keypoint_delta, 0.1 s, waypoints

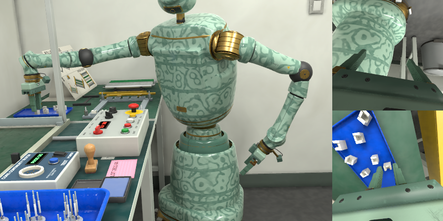R -597 368 1546, 0 100 0, -25 0 -97, 28. L 334 680 1513, -59 78 24, -37 1 -93, 110. Base. Camera 1165, -1 25 97, 100 4 0

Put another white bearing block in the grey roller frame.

R500508500500499500499499500 L500500499 B500500500
